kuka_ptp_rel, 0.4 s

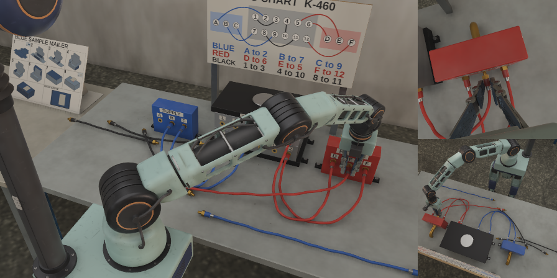R joints 47 70 23 46 -14 55 -34, 632 -425 928, 25 0 -97, 0 -100 0, 18. Torso joints 437. Base. Camera -428 -351 1782, 74 29 -61, 37 -93 0

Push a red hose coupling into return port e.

PTP_REL {A1 -1.05, A2 1.63, A3 -0.11, A4 -3.36, A5 0.01, A6 1.57, A7 0.01}
GRIP(0.0)
